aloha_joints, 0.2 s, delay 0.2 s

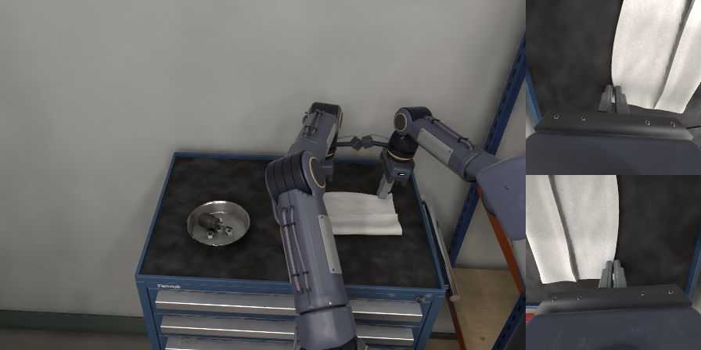R joints -19 72 10 31 -17 84 -68, 634 40 16, -4 17 -98, 100 6 -3, 3. L joints 2 56 15 49 -32 82 -73, 633 206 15, -4 -1 -100, -100 -7 4, 5. Torso joints 529. Camera -370 301 891, 77 4 -64, 6 -100 1
[0.041, 0.979, 0.254, 0.855, -0.554, 1.430, -1.276, 0.05, -0.333, 1.250, 0.166, 0.542, -0.304, 1.468, -1.181, 0.02, 0.529]

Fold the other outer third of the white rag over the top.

[0.043, 0.978, 0.253, 0.861, -0.554, 1.427, -1.276, 0.00, -0.332, 1.260, 0.165, 0.530, -0.305, 1.472, -1.184, 0.00, 0.529]
